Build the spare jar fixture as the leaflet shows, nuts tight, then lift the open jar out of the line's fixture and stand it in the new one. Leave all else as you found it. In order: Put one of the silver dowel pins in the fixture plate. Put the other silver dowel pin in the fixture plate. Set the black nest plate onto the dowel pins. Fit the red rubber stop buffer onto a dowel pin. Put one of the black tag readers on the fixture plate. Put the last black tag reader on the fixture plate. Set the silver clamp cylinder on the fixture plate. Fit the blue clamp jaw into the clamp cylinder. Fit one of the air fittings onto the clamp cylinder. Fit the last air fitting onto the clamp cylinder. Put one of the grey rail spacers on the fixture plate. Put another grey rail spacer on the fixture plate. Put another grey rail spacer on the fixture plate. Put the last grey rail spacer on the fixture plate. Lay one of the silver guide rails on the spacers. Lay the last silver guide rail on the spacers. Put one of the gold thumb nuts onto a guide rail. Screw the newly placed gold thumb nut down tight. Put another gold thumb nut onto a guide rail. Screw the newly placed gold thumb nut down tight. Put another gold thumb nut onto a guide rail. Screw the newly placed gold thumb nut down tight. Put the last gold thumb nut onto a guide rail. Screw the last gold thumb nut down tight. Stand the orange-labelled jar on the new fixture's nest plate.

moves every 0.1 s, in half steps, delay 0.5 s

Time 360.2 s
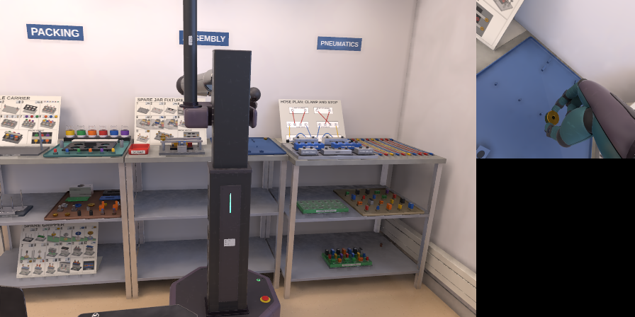C515 R506593752500600500482500598010t515529624i515564625m507545563r490543556l478542551e427529703

R345500480e448462356
R365500483e463470377
R399506486
R431508491
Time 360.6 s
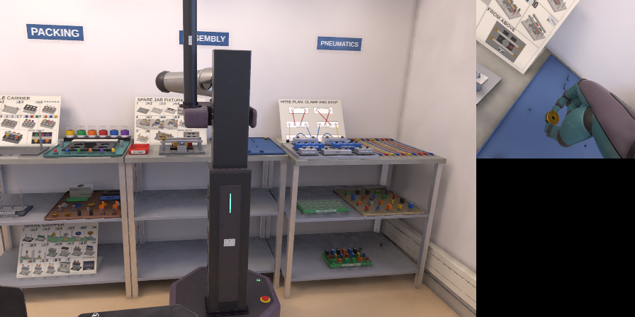C515 R479593749500600500481500598010t515529624i515564625m507545563r490543556l478542551e410524679

R462508494
R482504497
Rt500512497
hold
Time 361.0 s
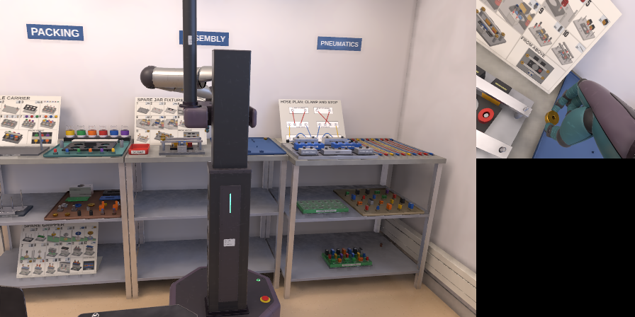C515 R454593746500600500482500598010t515529624i515564625m507545563r490543556l478542551e403519659

hold
hold
hold
hold
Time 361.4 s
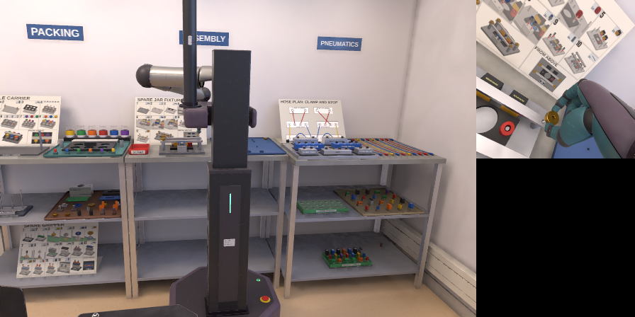C515 R448595746500600500481500598010t515529624i515564625m507545563r490543556l478542551e402519655

R504498499
hold
hold
R506500499
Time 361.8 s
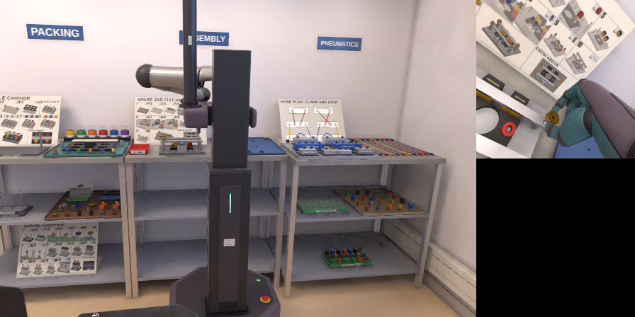C515 R448595746500600500481500598010t514529624i515564625m507545563r490543556l478542551e402519655

R507504497
R507508497
R505510497
R505512497
R504512499
R504512499
R502510498
R502510498
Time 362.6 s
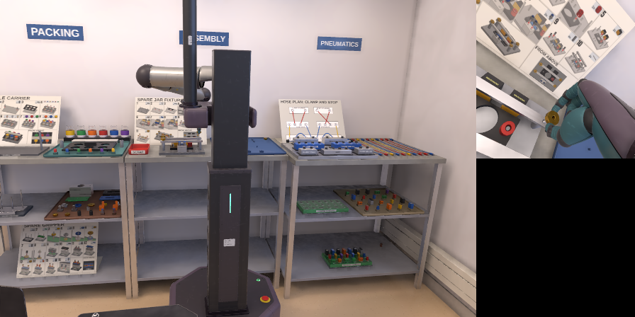C515 R448595746500600500481500598010t514529624i515564625m507545563r490543556l478542551e402520655

R502510498
R502510498
hold
hold
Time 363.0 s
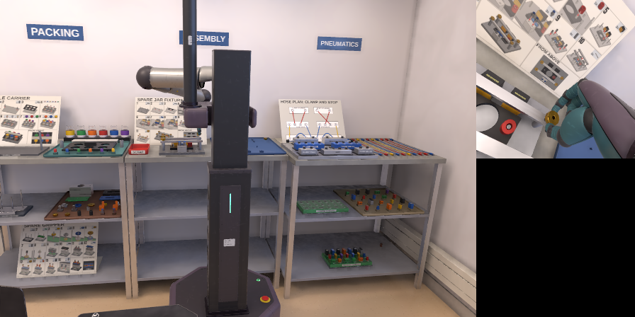C515 R448598746500600500481500598010t514529624i515564625m507545563r490543556l478542551e402521656

hold
hold
Rt501506499i501494499
Rt499500500i500499500
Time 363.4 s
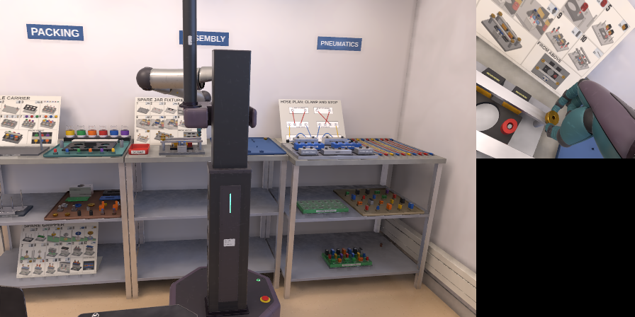C515 R448599746500600500481500598010t514529624i515564625m507545563r490543556l478542551e402522656

Rt500498500i500502500
R502498498t500496500i500504500
Ri500504500
Rt500497500m500500501r500499501l500500501
Rm500499505r500498504l500498504
Rm500500506l500499503
Rm500500506r500499506l501498505
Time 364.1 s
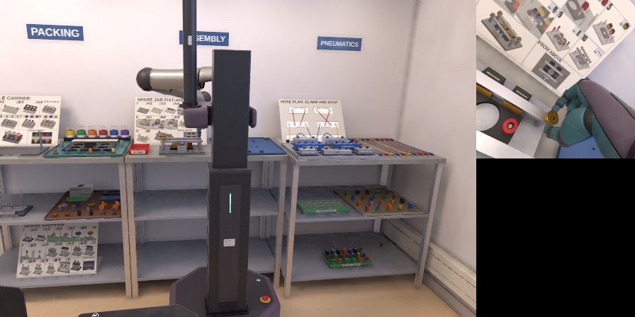C515 R448600746500600500481500598014t515527624i515567625m507545563r490543556l478542551e402523656

R502500498m500500503r500499505l500500503
R510502512m499500502r500499504l500500503
R525504536m499500502r500500502l500500502
R522504540r500500502
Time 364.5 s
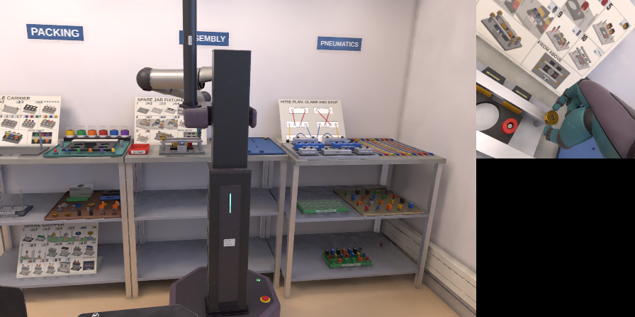C515 R448599746500600500481500598018t514524624i515570626m507544567r490541559l478540554e402522656

R501502520m500500502
R468500499t501503500m500500502l501500501
R443500489e491486456
R446500471t506505500m500500502l501499501e487488439
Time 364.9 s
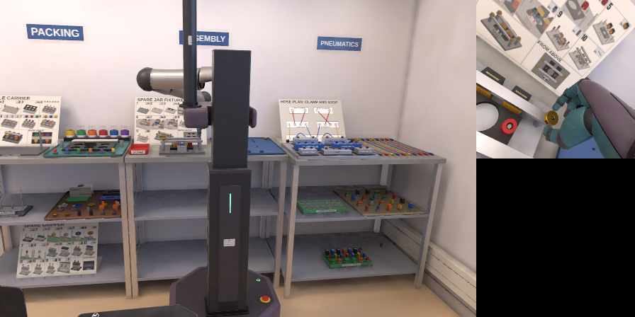C515 R449600747500600500481500598019t515523624i515570626m506544571r490540564l478540558e403523658

R469500439t511509500e489494427
R506498434t510512499e491506440
R539498458t502503500e499514484
R556498489t498499500
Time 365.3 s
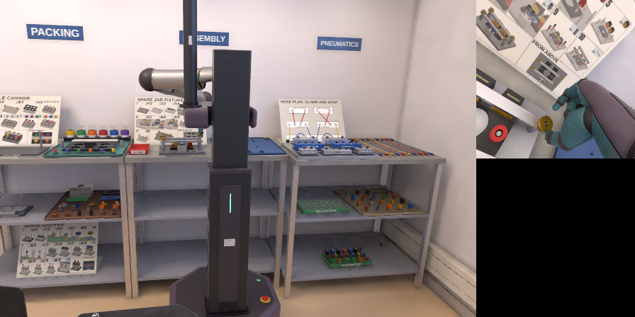C515 R448600749500600500482501598025t507517624i515570626m506544573r490540566l479540559e403523659

R568498503
R565500522t498498500
R534500554i499491499
R492498564i500494499
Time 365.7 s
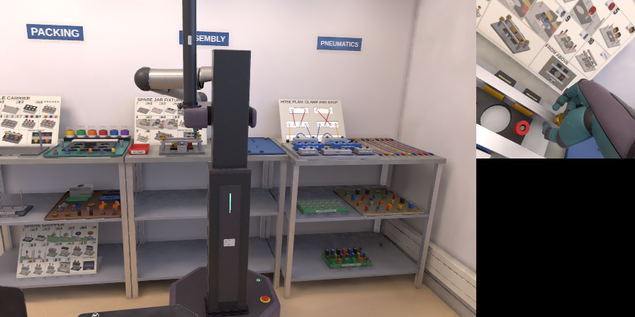C515 R445600741500600500481500598016t518526624i515571626m506544574r490540566l479539560e401523650

R466498539i500499500
R448498508e493492469
R436498494e489488452
R443498473t505503500
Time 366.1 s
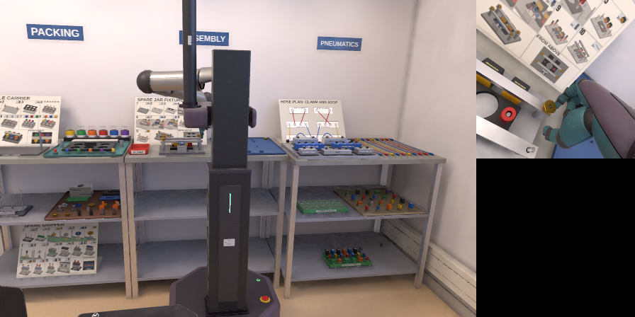C515 R454600745500600500481500598019t515523625i515571626m506544574r490540566l479539560e403525659

R471498441t509508500
R508498434t508511499
R541498458t502503500
R556498489t499499500
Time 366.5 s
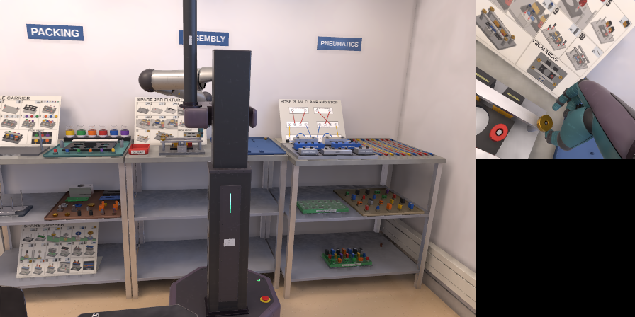C515 R448600749500600499481501598025t508517624i515570626m506544574r490540566l479539560e403524658

R568500503
R565500522
R536500556i499491498e512518563
R494498564i499493499e508504542
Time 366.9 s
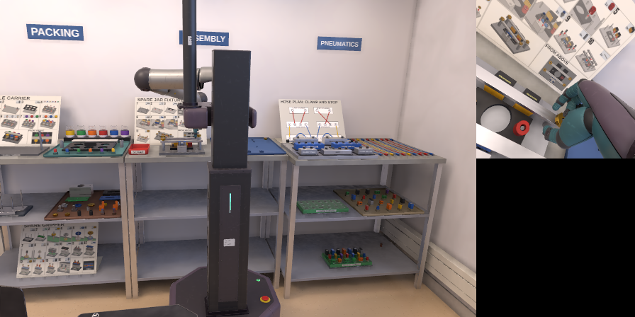C515 R445600741500600500481500598017t517525624i515571626m506544574r490540566l479539560e401523650

R466500539i500499500
R448500508
R436498494
R443498473t505503500
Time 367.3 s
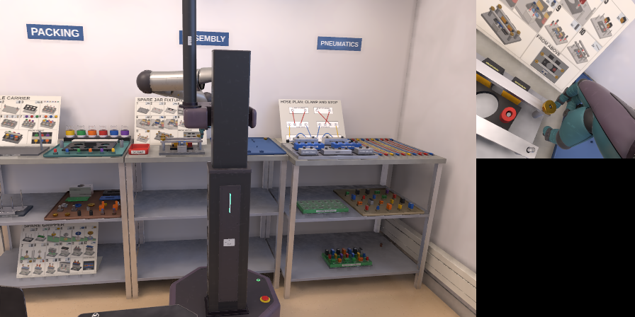C515 R454600745500600500481500598019t516523624i515571626m506544574r490540566l479539560e403526658

R469498440t509507500
R508498434t508511499
R539498458t502503500e499518482
R558498489t499500500e504526523
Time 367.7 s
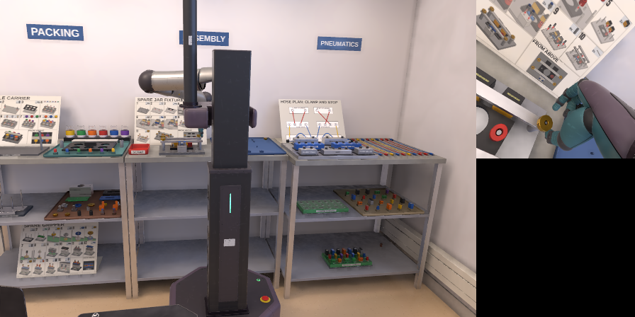C515 R448600749500600499482501598025t508517624i515570626m506544574r490540566l479539560e403524658

R568500503
R565500522
R534500556i498491499
R494498564i499493499
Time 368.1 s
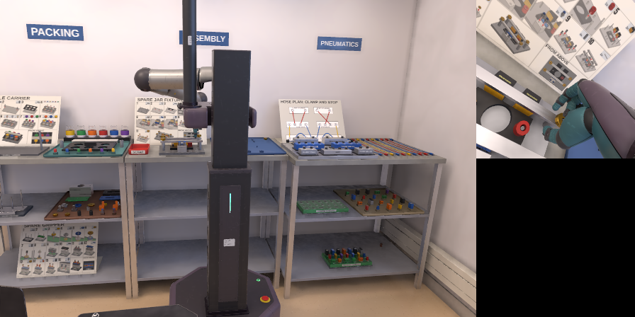C515 R445600741500600500481500598017t517525624i515571626m506544574r490540566l479539560e401523650

R464498539i500498500
R450498508i501500500
R436498494e489488452
R443498473i500501500
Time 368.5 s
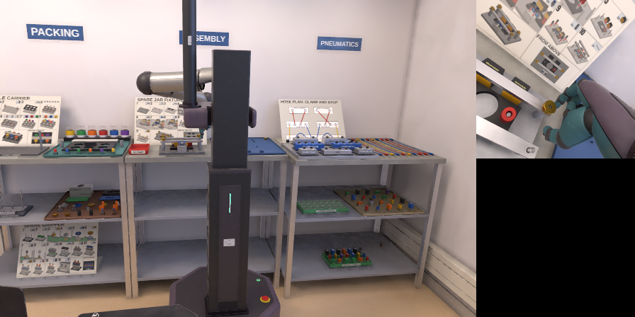C515 R454600745500600500481500598019t516524624i515571626m506544574r490540566l479539560e403527658

R469498440t509507500
R506498434t509511499
R541498458t502503500
R558498489t499500500
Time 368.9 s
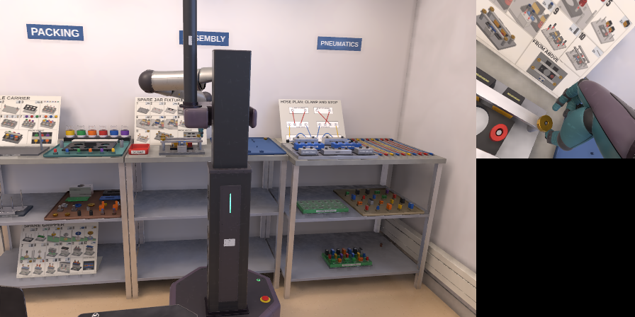C515 R448600749500600499482501598024t507518624i516570626m506544574r490540566l479539560e403525658

R568498503
R563500522i499496499
R534500556t499499500i499490499e512516563
R494500564
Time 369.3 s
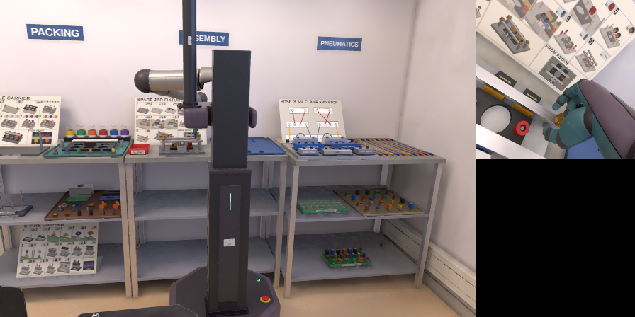C515 R445600741500600500481500598017t517525624i515571626m506544574r490540566l479539560e401524649

R466500539i500499500
R448498508
R436496492
R443498473t505502500
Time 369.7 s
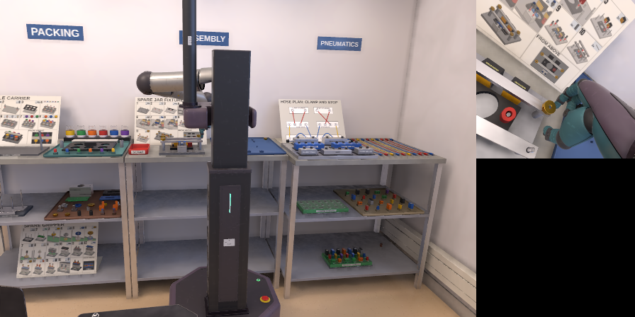C515 R454600745500600500481500598018t515524624i515571625m506544574r490540566l479539560e403527658

R469498440t510507500
R506498434t509511500e494504444
R539498458t502503500
R558498489t499500500
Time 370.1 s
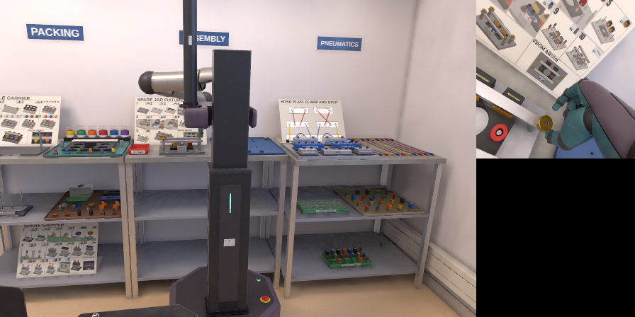C515 R448600749500600499482501598024t507517624i515570625m506544574r490540566l479539560e403526658

R568498503
R565500522
R536500554i498491499
R494498564i499493499e509502546
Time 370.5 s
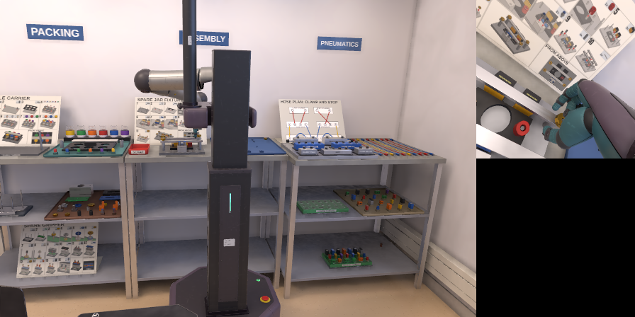C515 R445600741500600500481500598017t517525625i515570626m506544574r490540566l479539560e401525649

R466498539i500499500
R448498508
R436498494
R443498473
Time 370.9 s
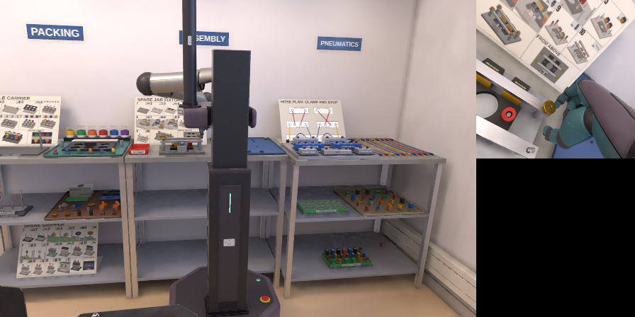C515 R454600745500600500481500598019t516524624i515571626m506544574r490540566l479539560e403528658

R469498440t509507500
R506498434t508510499e491504438
R539498458t502503500
R556500489t499500500
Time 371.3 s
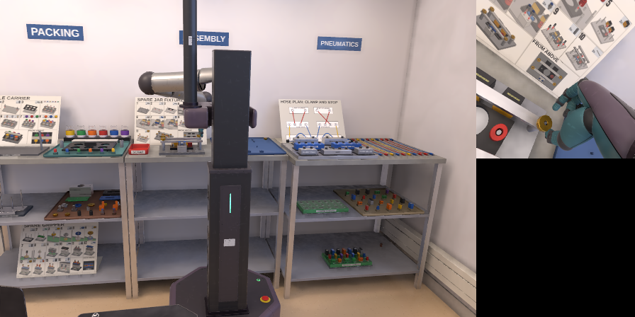C515 R448600749500600499482501598024t508518624i515570626m506544574r490540566l479539560e403526657

R568500503
R571500501
R553500496i498491499
Ri500491499
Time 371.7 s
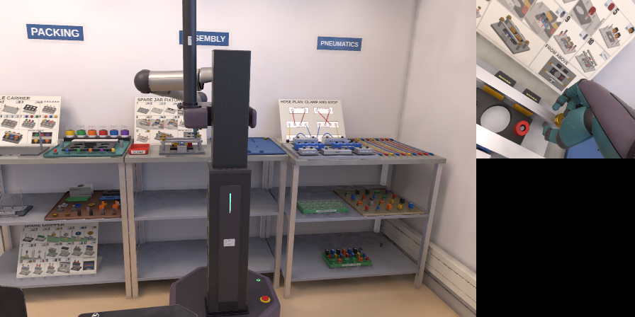C515 R445600741500600500481500598018t517524624i515571626m506544574r490540566l479539560e401526649

Ri500498499
hold
Ri500502500
hold
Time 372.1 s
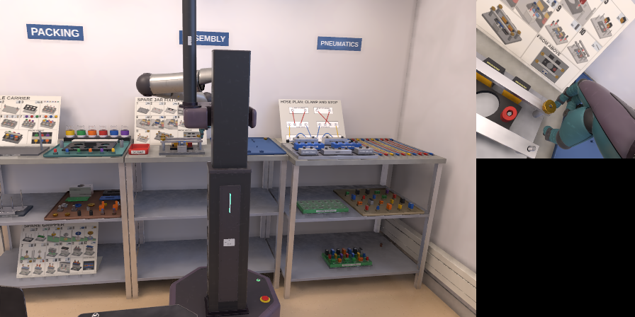C515 R455600742500600500481500598019t515524624i515572626m506544574r490540566l479539560e403529655

R497498520
R485500558
R471500566
R459498540e500490502
R448498508e493490469
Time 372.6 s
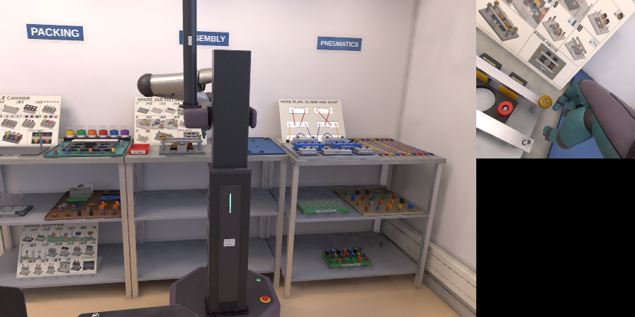C515 R455600742500600500481500598018t515524624i515570625m506544574r490540566l479539560e403529656

R436496492e489484452
R443498473e489486442
R469498440t510507500e489490427
R506498434t509511499e493500442
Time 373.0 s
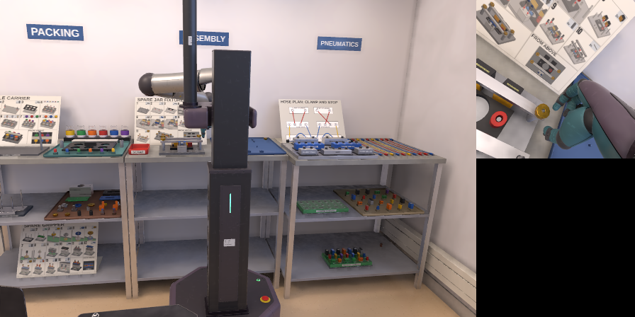C515 R452601749500600499481501598018t515524624i515570625m506544574r490540566l479539560e403528660

R539498458t502503500e499510484
R557498487t499500500e504520523
R568500503
R563500522i499496500
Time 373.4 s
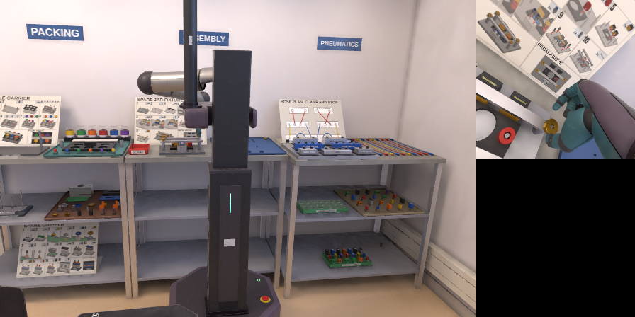C515 R444600748500600500481500598024t512518625i515570625m506544574r490540566l479539560e402526652

R534500556t499499500i499491499
R494498564i500493499
R466498539i500499500
R448498508e494492471
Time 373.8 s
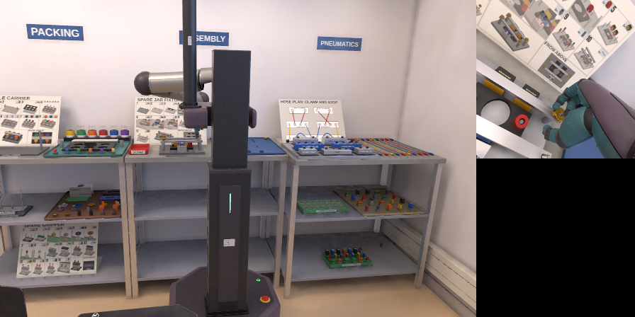C515 R447600742499600500481500598021t516524624i516576626m506544574r490540566l479539560e402528652

R436498494e489486452
R443498473t505503500e489490440
R469498440t510508500
R506498434t509511500
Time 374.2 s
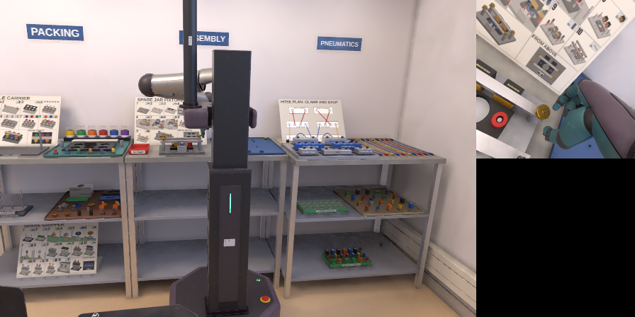C515 R452600749500600500481500598018t515523624i515569625m506544574r490540566l479539560e403528660

R539498458t502503500
R558498489t499500500
R568500503
R565500522t498499500
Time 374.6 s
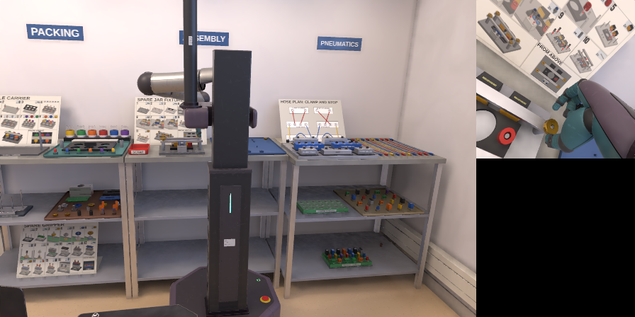C515 R444600748500600500481500598024t513518625i515571626m506544574r490540566l479539560e402527652

R534500556i499491499e512512565
R494498564
R466500539i500499500
R448500508
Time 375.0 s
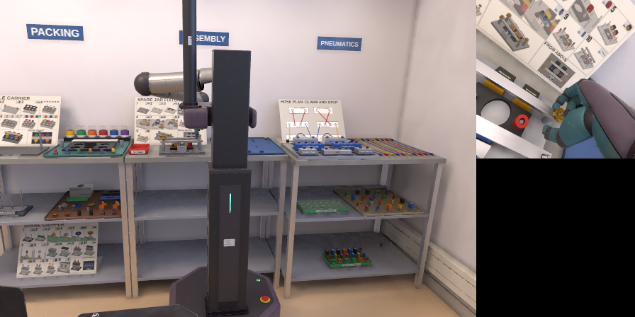C515 R447600742499600500481500598021t516524625i516576626m506544574r490540566l479539560e402528652

R436498494
R443498473t506502500
R469498440t511506500e489494425
R506498434t510511499
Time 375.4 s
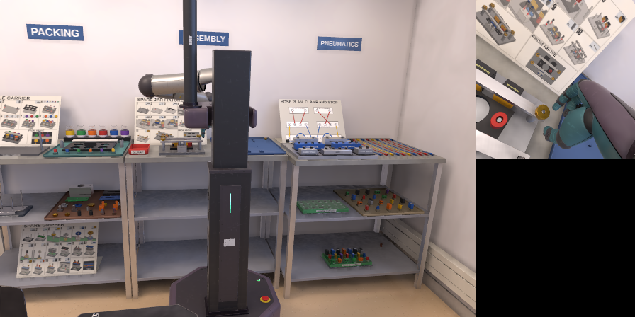C515 R452600749500600500481500598018t515524625i515570626m506544574r490540566l479539560e403529660

R539498458t502504500
R556498489t499500500
R568500503t498499500
R563500522t498499500
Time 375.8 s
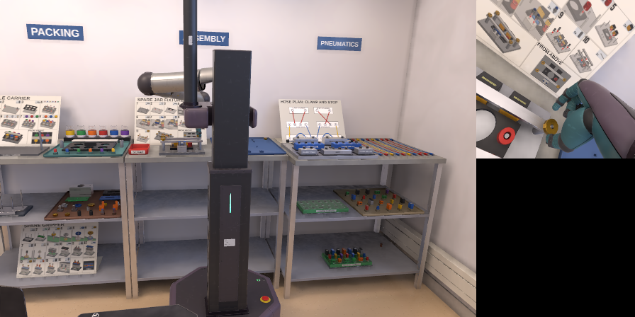C515 R444600748500600500481500598024t512518625i515570626m506544574r490540566l479539560e402527652

R534500556i499491498
R494498564e509500548
R466498539i500499500e501492508
R450498508e491488468
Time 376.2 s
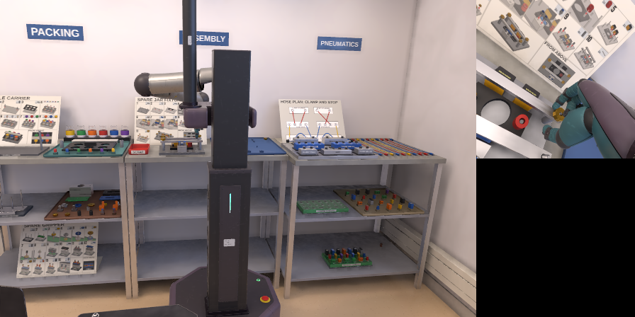C515 R447600742499600500481500598021t516524624i516576626m506544574r490540566l479539560e402529651

R436496494e489486452
R443498473e489484442
R469498440t510507500e489492425
R506498434t510511499
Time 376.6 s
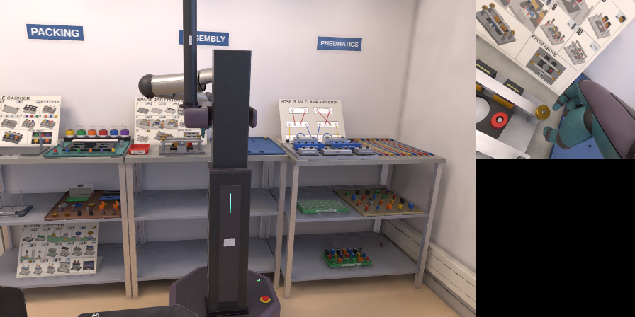C515 R452601749500600500481500598018t515523624i515569625m506544574r490540566l479539560e403530660

R539498458t503504500
R558498489t499500500
R568500503
R565500522
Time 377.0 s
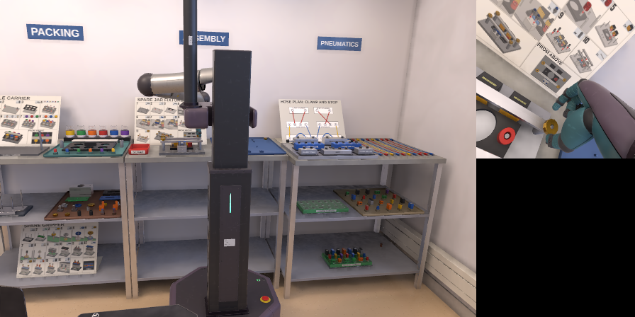C515 R444600748500600500481500598024t512518625i515570626m506544574r490540566l479539560e402528651

R534500556i499491499
R494498564i499493499e509500548
R466500539i500499499e501494508
R448498508i500501500e493492469
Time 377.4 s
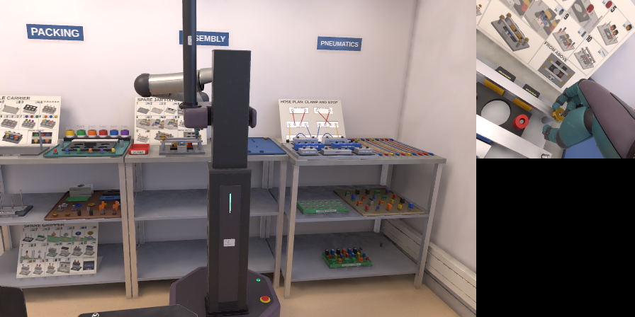C515 R447600742499600500481500598020t516524624i516576626m506544574r490540566l479539560e402530651

R436496494e489486452
R443498473e489484442
R469498440t510507500e489486427
R506498434t509511500e493502440
